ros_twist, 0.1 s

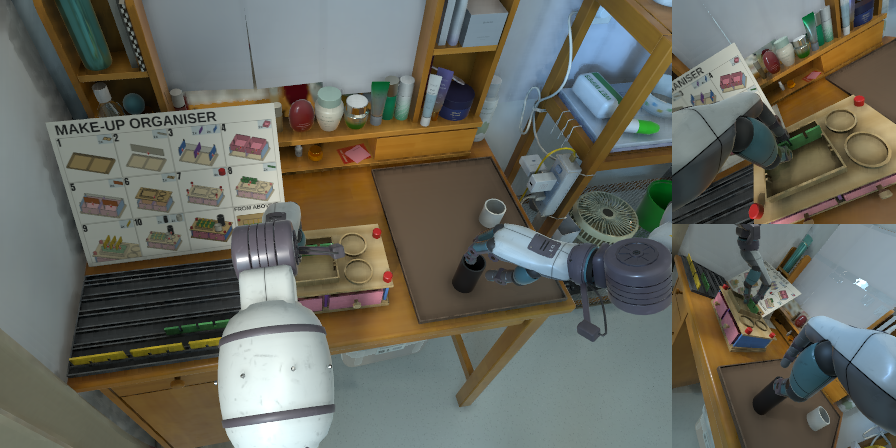R 530 -7 890, 38 8 -92, 80 48 37, 12, tips 21 35 153, 23 81 155, 9 55 93. L 709 296 855, 6 -13 -99, -97 23 -9, 0, tips 22 -48 154, 30 -67 155, 6 -68 154. Base. Camera 223 442 1605, 55 -26 -79, -39 -92 4

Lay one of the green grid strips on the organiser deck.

right_twist: {linear: {x: 0.000, y: 0.000, z: 0.000}, angular: {x: 0.00, y: 0.00, z: 0.00}}
right_gripper: {position: 0.012}
right_thumb: {thumb_x: 0.000, thumb_y: 0.000, thumb_z: 0.000}
right_index: {index_x: 0.000, index_y: 0.000, index_z: 0.000}
right_middle: {middle_x: 0.000, middle_y: 0.000, middle_z: 0.000}
left_twist: {linear: {x: -0.005, y: -0.001, z: -0.001}, angular: {x: -0.02, y: 0.06, z: 0.00}}
left_gripper: {position: 0.000}
left_thumb: {thumb_x: 0.000, thumb_y: 0.013, thumb_z: 0.011}
left_index: {index_x: 0.000, index_y: 0.000, index_z: 0.000}
left_middle: {middle_x: 0.000, middle_y: 0.000, middle_z: 0.000}
cmd_vel: {linear: {x: 0.000, y: 0.000}, angular: {z: 0.00}}
